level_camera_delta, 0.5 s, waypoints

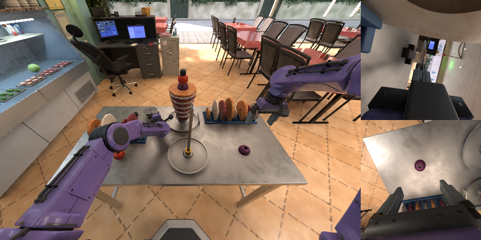R 369 404 394, 0 100 0, -100 0 0, 94. L -190 566 641, -41 17 90, -7 -99 15, 4. Base. Head 0 45. Camera 620, 0 70 71, 100 0 0

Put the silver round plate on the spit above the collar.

R500500499500500500500 L493368448519534506501 B500500500
